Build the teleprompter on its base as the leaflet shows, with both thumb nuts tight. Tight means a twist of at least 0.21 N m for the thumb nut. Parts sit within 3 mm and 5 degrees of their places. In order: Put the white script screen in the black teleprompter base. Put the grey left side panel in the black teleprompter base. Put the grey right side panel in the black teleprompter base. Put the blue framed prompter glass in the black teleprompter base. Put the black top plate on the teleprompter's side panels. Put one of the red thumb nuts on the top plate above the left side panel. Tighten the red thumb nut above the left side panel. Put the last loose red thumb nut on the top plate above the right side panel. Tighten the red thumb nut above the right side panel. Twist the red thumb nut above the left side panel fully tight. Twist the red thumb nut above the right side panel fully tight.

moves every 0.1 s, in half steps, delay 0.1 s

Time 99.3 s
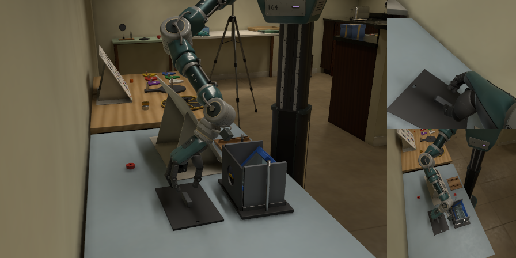C519 R498630495500600500405500470036t515521624i524572625m507572625r490540566l478539560e493535564

R502542504
R502530500
R504520502
R504508500
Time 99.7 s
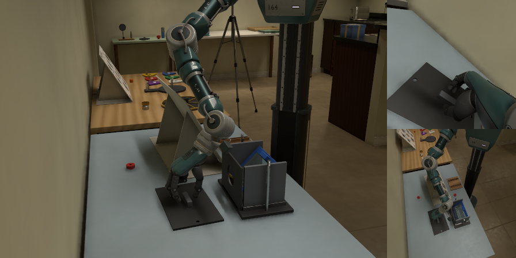C519 R498638495500600500405500470036t515521624i524572625m507572625r490540566l478539560e497539564

hold
hold
R502500502
Rt500503500i500497500m499497500
Rt500505500i500495500m499495500
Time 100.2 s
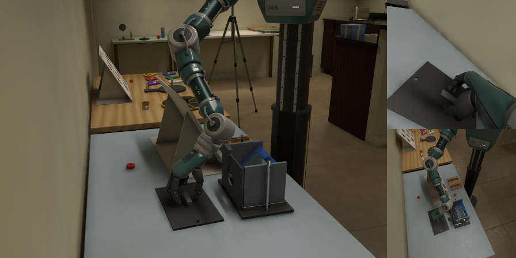C519 R498639496500600500405500470035t515522624i524572625m507571625r490540566l478539560e497539564

Rt500505500i500495500m500495500
Rt500504500i500495500m500495500
Rt500504500i500495500m500495500
Rt500504500i500494500m500495500
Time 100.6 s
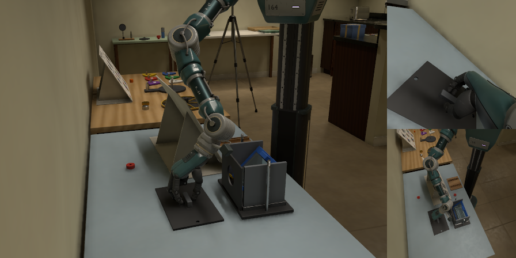C519 R498639496500600500405500470022t515528624i524565626m506564626r490540566l478539560e497539564

Rt500504500i500494500m500495500
Rt500504500i500494500m500494500
Rt500504500i500494500m500494500
Rt500502499i500498499m500498499
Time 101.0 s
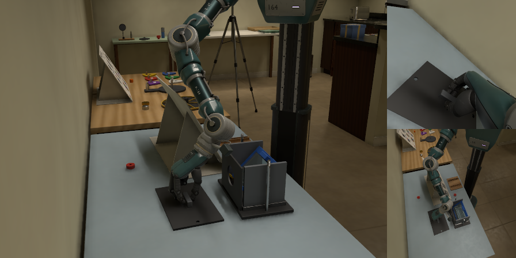C519 R498639496500600500405500470014t515531625i524559626m506559626r490540566l478539560e497539564

Rt501510497i499496498m500496497r500500499l501500498
Rt501517494i498493497m500494496r500500497
Rt501519494i498491497m499492496l501500497
Rr500500497
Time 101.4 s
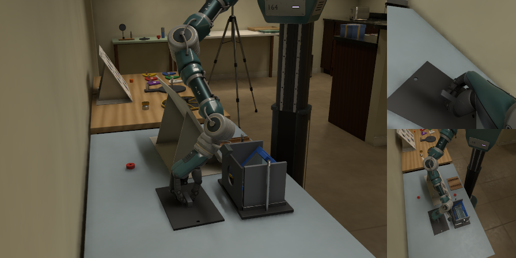C519 R498639496500600500405500470011t515532624i524558625m506559625r490540563l479539557e497539564

Rm499491496r500500497l501500498
Rr500500497l500500498
Rr500500497l500500498
hold
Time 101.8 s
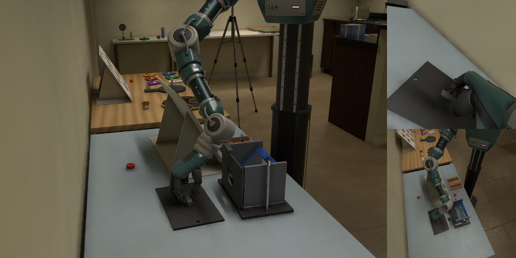C519 R498639496500600500405500470011t515532624i524558625m506558625r490540559l479539554e497539564

Rt502518494r500501497l500501498
hold
R502496502
Ri498491496r500501499l500501498
R502496500
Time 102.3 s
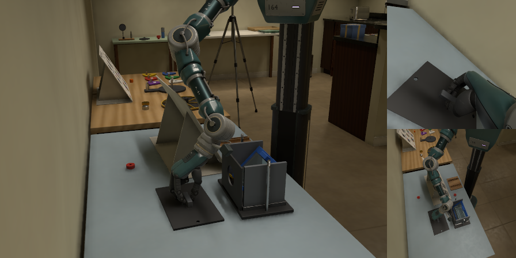C519 R498639496500600500405500470011t515532624i524558625m506558625r490541557l479540552e497539564

hold
Rm500492496r499501499l500501500
R502494500
R502488502
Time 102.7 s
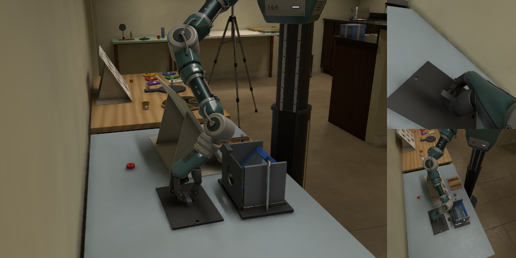C519 R498639496500600500405500470011t515532624i523558625m506558625r490542556l478542551e497539564

R502478502e488484497
R502468502
R502468500
hold
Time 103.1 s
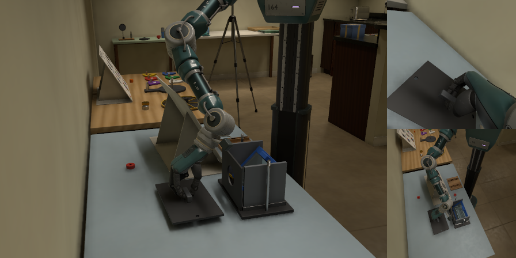C519 R498634496500600500405500470011t515532624i523558625m506558625r490542556l478542551e494536564

hold
R504496500
hold
R504478500
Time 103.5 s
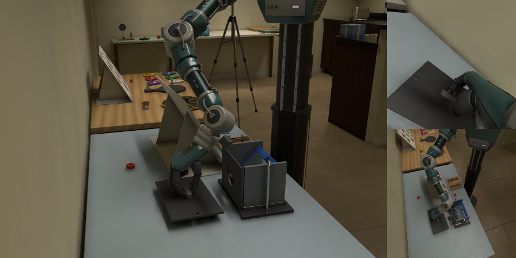C519 R498633496500600500405500470011t515532624i523558625m506558625r490542556l478542551e494535564

R502448502
R502414500
R502392502e452442508
R506380502e454436506
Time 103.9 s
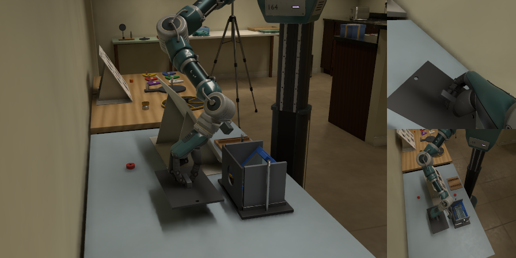C519 R498619496500600500405500470011t515532624i523558625m506558625r490542556l478542551e486528566

R510376505e458436505
R523378510502502498500e466444507
R535382515e474448504
R550388524502504498500e484454497
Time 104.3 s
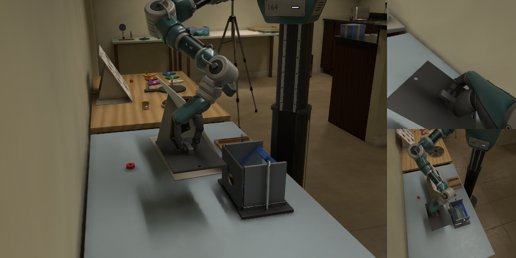C519 R501594497500600500404500471011t515532624i523558625m506558625r490542556l478542551e479516567

R563396531
R575406536504502500500
R585416541504502500500e508478477
R594428545e515456461
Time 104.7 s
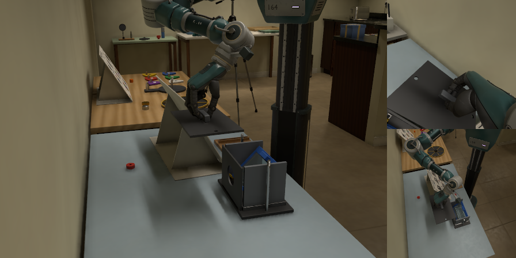C519 R515575504501600501404501473011t515532624i523558625m506558625r490542556l478542551e478510565

R600440546502504498500e528438444
R594478545e537442439
R577534538502504500500e546470442
R552584526e541510459
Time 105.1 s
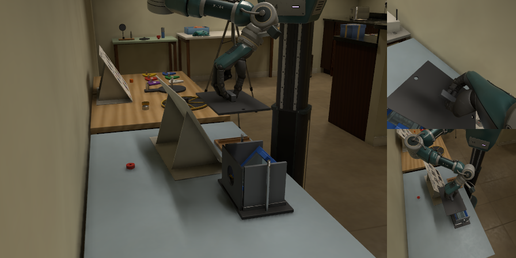C519 R532571513501600501403501475011t515532624i523558625m506558625r490542556l478542551e485500554

R525604512i499492498r500501500e531548482
R508602503e520556496
R502590502e514556505
R502562502e511546507
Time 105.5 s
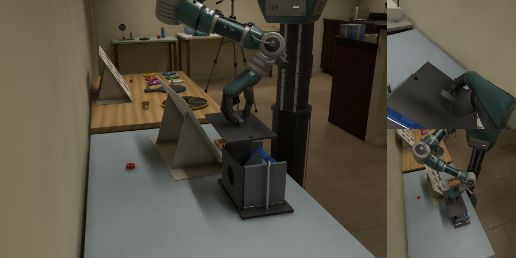C519 R535591514502600501403502475011t515533624i523559626m506558625r490543556l478542551e491510551

R504530502
hold
R502498500500502500500
hold
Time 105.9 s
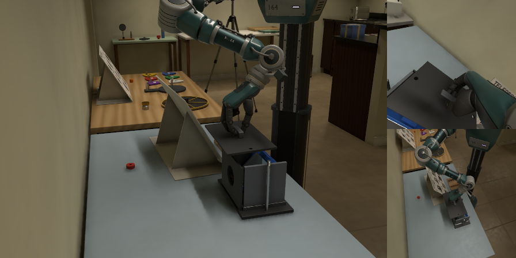C519 R535595515502600502403502476011t515533624i523559626m506558625r490543556l478542551e491514552

R502498502
hold
hold
hold
R515500491498498500500
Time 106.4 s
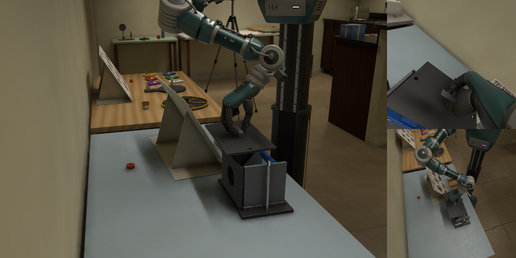C519 R535595515502600502403502476011t515533624i523559626m506558625r490543556l478542551e491514552

R529500482496498502500
R536502475
R536502473496500502500
R536502471498500502500
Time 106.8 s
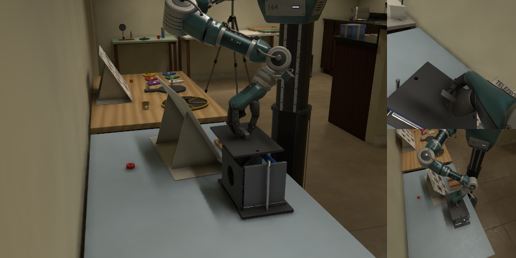C519 R541596510501600500403501475011t515533624i523559626m506558625r490543556l478542551e497516548

R536502473
R529502480e529502482
R517502489
R508500495500500500500
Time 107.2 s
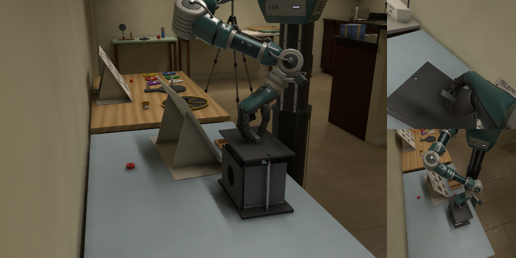C519 R546597506500600499403500475011t515533624i523559626m506558625r490543556l478542551e502517545

hold
R502498500
hold
hold
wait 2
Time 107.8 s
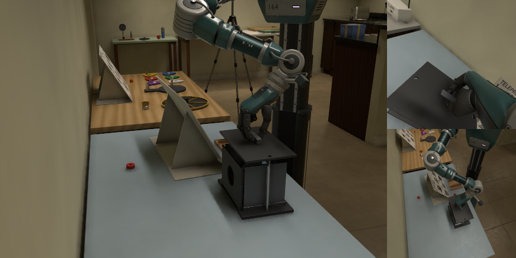C519 R547597505500600500403500475011t515533624i523559626m506558625r490543556l478542551e503517545

R502498502502500502500
R502500502
R502504502
R502508502
R502512502t501518494i499491497m499493497
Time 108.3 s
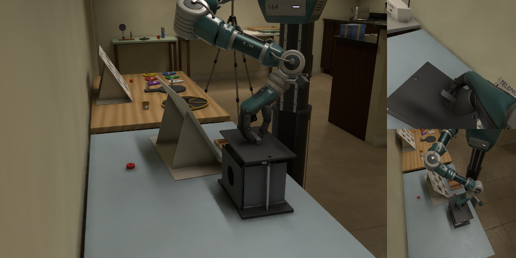C519 R546598505499600501403500475011t515533624i523559626m506558625r490543556l478542551e503518545

R502514502
R502516502498500500500
R502518502
R502516502498500500500
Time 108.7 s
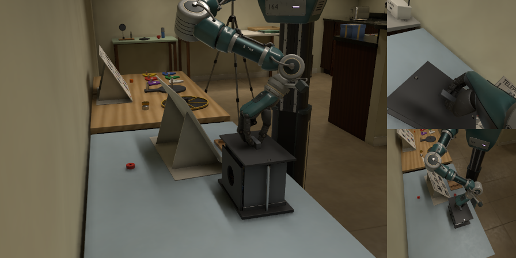C519 R546601506499600500403499475011t515533624i524559626m506559625r490543556l478542551e504520545

R502512502498500500500
R502506502
hold
R502500502
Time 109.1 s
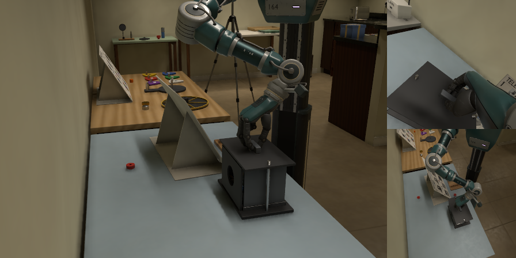C519 R546603506499600499403499475011t515533624i524559626m506559625r490543556l478542551e504521545

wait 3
R502500500t500509497i499495498m500496498
Rt499500500i500499500m500499500
R502500502t500499500i500501500m500501500
Rt500499500i500502500m500502500
Rt500499500i500502500m500502500
Rt500498500i500503500m500503500
Rt500492500i500510500m500509500r500498503l501498502
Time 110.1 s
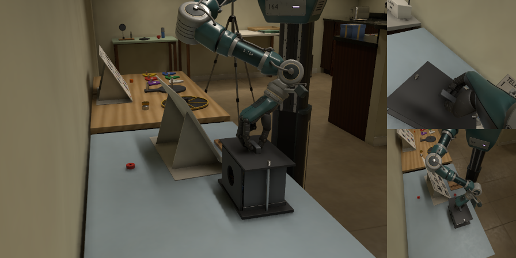C519 R546604506500600499403499475016t515530624i524561626m506561625r490543556l478542551e504521546

Rt500492500i500510500m500510500r500497504l500499503
Rt500495500r500498507l501498505
Rl500499504
Rm501501500r500500504l500500502
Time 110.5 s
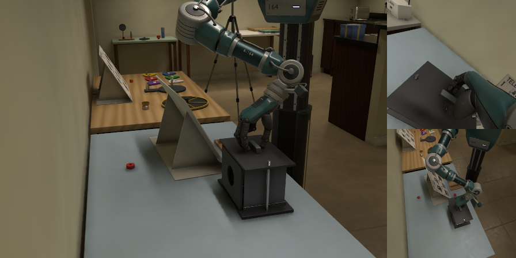C519 R546604506500600499403499475034t515523624i524571626m506571625r490540562l478540556e504521546

Rl500500502
Rr500500502
hold
Rl501500501
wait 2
R502462502t500495500i500505500m500505500l500499501e490476495
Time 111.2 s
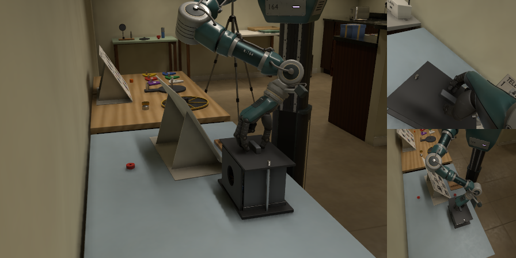C519 R546604506500600499403499475035t515522624i524572626m507572625r490540566l479540559e504521546

R502422502t500494500m500506500e479454492
R500392502498490500500e467434495
R496386504500478500500e460426501
R479386514500466500500e439414519
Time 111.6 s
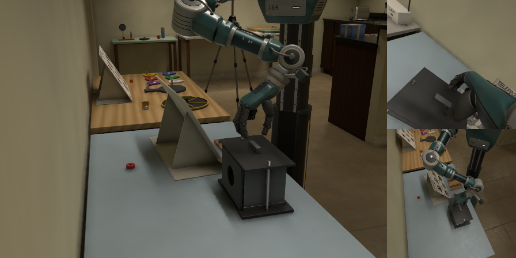C519 R546588506500600498404499471045t515517624i524576626m507577626r490540566l478539560e498510545

R458398525502458500500e425412540
R431422537502452500500e409414569
R412450549500452502500e395426600
R400476556500452500500e397442626
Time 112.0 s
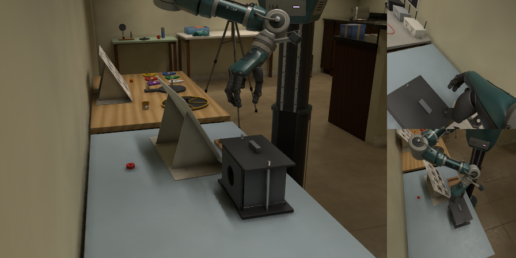C519 R535569511500600499417500444046t515517624i524577626m507578626r490540566l478539560e481493558

R396494558500452500500e407454648
R396504556500452500500e421464665
R398506556500452502500e436476680
R398506558500452502500e455500698
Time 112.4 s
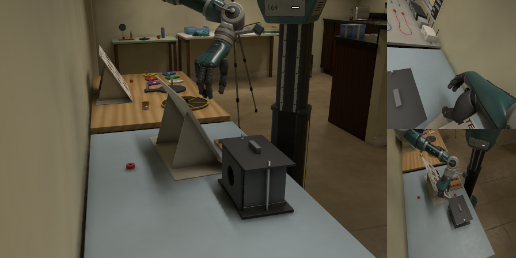C519 R514568523501600499441500419046t515517624i524577626m507578626r490540566l478539560e464485590

R398506558500454500500e476524710
R394506558502454500500e500526701
R396506558502454502500
R408504551500456502500
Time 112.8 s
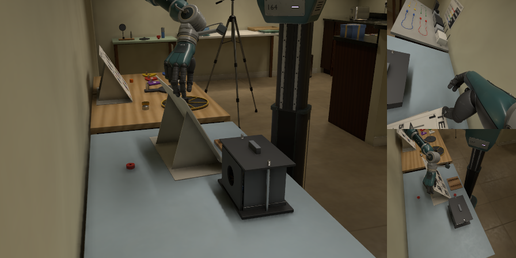C519 R492570535501600500470500405046t515517624i524577626m507578626r490540566l478539560e462488628

R421504542498462500500
R427502538498464500500
R429504538500466500500
R433504537500468502500
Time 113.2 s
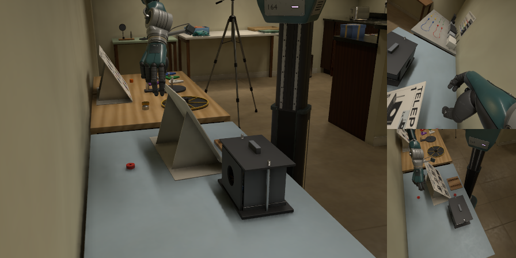C519 R475571543501600500497500400046t515517624i524577626m507578626r490540566l478539560e466488643

R435506537500468502500
R433514539500466502500
R429524540500464500500
R433544537500460500500
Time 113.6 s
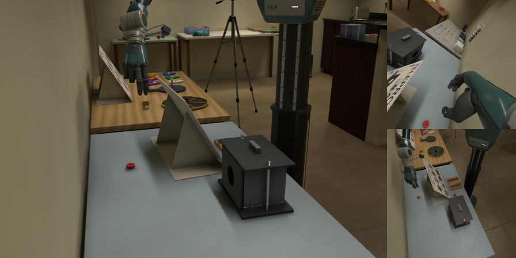C519 R460573551500600500519500402046t515517624i524577626m507578626r490540566l478539560e468489646

R438568533498454502500
R456592526498454502500
R475608514500458502500e483558431
R492616505500470502500e489572435
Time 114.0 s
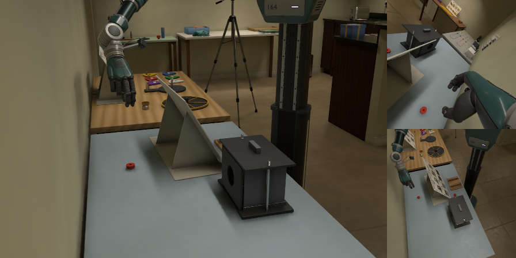C519 R448589557501600500547499412046t515517624i524577626m507578626r490540566l478539560e464494634

R500622502500484502500e497580442
R502620500e506586449
R504616502e515596459
R504610502e525598464
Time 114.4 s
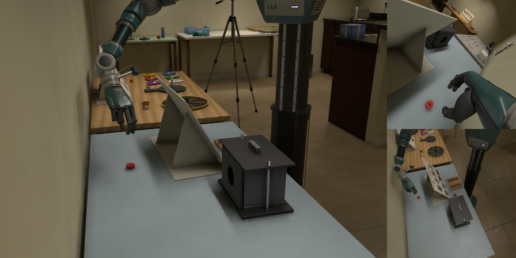C519 R447613557500600500556500417046t515517624i524577626m507578626r490540566l478539560e465512624

R504596502e529592466
R504570502e526570472
R504534502e517540487
hold
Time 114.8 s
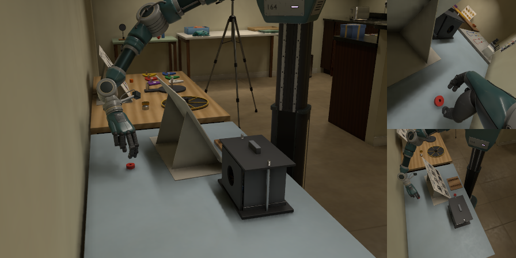C519 R448631558500600500556500417046t515517624i524577626m507578626r490540566l478539560e469525619

R502498502
hold
hold
hold
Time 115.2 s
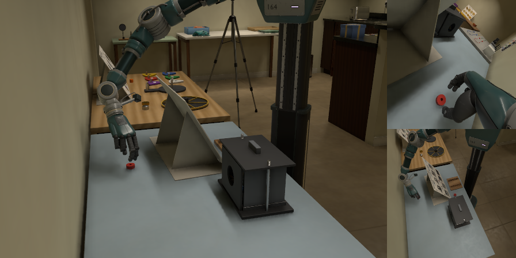C519 R448631558500600500556500417046t515517624i524577626m507578626r490540566l478539560e470526619

hold
hold
hold
R504496500
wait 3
R508512505
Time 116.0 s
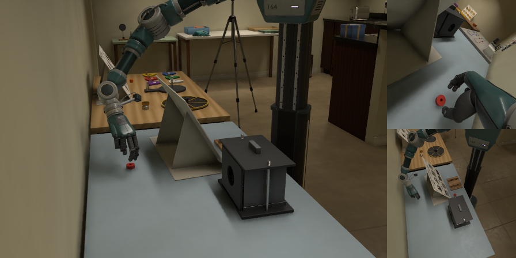C519 R448631557500600500556500417046t515517624i524577626m507578626r490540566l478539560e470525619

R511528509e516532495
R511540509e523546488
R506538506e523546480
R504530502e518536479
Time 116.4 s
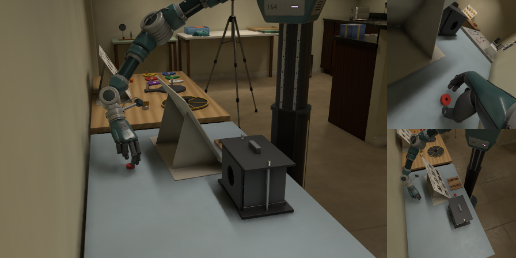C519 R449638559500600500556500417046t515517624i524577626m507578626r490540566l478539560e473532618

R504520500
hold
hold
hold
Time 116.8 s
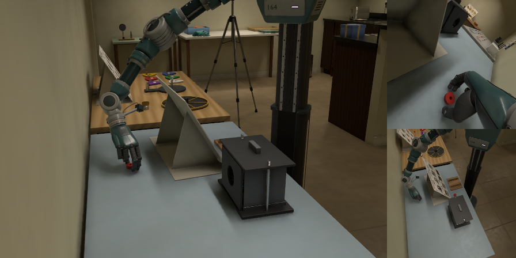C519 R449641559500600500556500417046t515517624i524577626m507578626r490540566l478539560e475535616

Rt500506500i499493500m500495500
hold
Rt500505500i500493499m500494500
Rt500504500i500493499m500494500
Rt500504500i500494500m500494500
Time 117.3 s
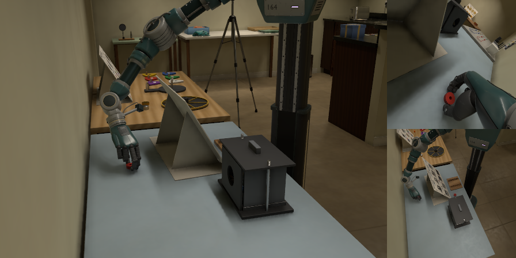C519 R449641559500600500556500417033t515522624i524569625m507571626r490540566l478539560e475535616

Rt500504500m500494500
Rt500504500i500495500m500494500
Rt500499500i500494500m500499500
Rt500502499i500499499m500498499
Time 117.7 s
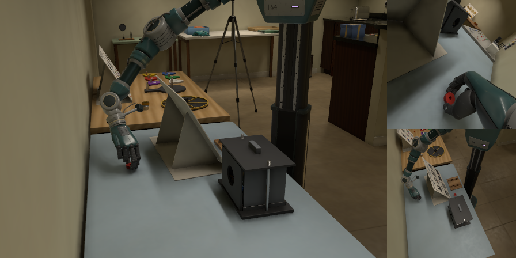C519 R449641559500600500556500417025t515525625i524563626m507565626r490540566l478539560e475535616

Rt501509498i499498499m499496498r500500499l500501499
Rt501515496i499496498m499494497r500500497l501500497
Rt501514497m500494498l501501497
Ri499494498m500493498r500500497
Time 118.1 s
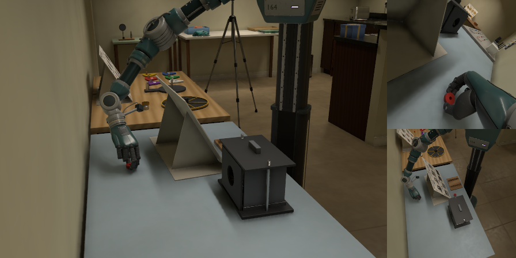C519 R449641559500600500556500417023t515526624i523562625m506565625r490540564l479539557e475535616

R504494500r500500497l501501498
R504488500l500500498
R502478502t500513497i499494498m500493497r500500497l500500498
R502470502l500500498
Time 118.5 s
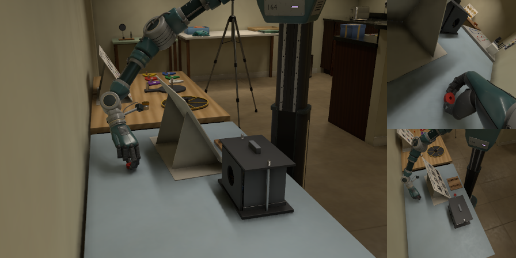C519 R449640558500600500556500417022t515526624i523562625m506565626r490540561l479540555e474533618

R502470502r500501497l500501498
hold
hold
Rt501514497r500501498l500501498
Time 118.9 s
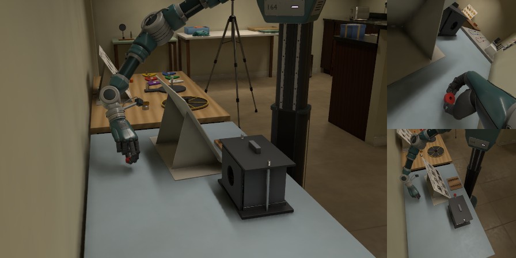C519 R449635559500600500556500417022t515526624i523562625m506565625r490541558l478541552e472531620

hold
R504478502
R504442502r500502499
R502406502500500500500
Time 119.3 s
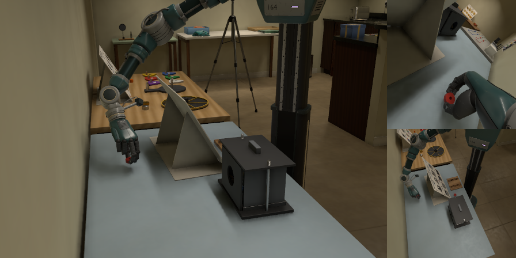C519 R449633559500600500556500417022t515526624i523562625m506565625r490542556l478542551e471527623

R502384500e476422548
R502376500e479420546
R502376500t501516495i499493498m500492497e485426543
R506382500500492498500t501518495m500491497
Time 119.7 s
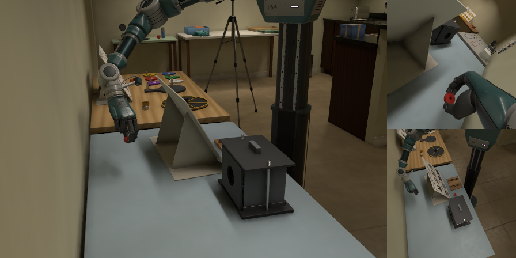C519 R449610559500600500556500417022t515526624i523562625m506565625r490543555l478542551e467511634

R506390500500480498500
R510402497500464498500
R516414497502450500500t500517495i499492498
R525424492500440500500
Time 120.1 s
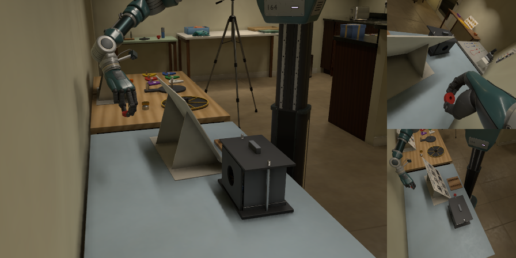C519 R450589558500600499570499428022t515527624i523562625m507565626r490543555l478542551e466504636

R539432487500438500500
R551440482500438500500
R560450477502438500500e491500459
R568462475502436500500e490502451
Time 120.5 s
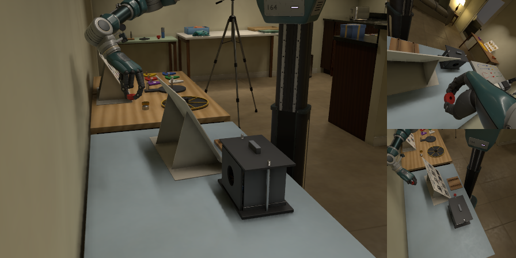C519 R457575556500600499593500464022t514527624i524562625m507565626r490543555l478542551e464503631

R574474472502438500500e492506448
R576484474500438500500e494512444
R578490474500438500500
R578492474500438500500
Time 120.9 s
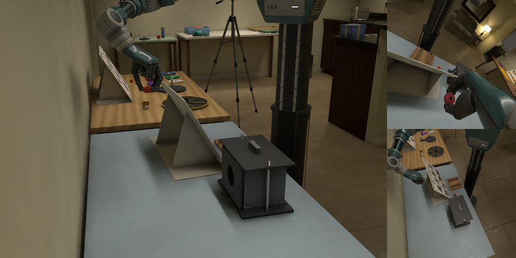C519 R471571550500600499600500507022t514527624i524562625m507565626r490543555l478542551e463505620

R578494472502440500500t502517495m499490496
R576492472502440500500
R578492472500440500500
R578492472500438500500e508508423
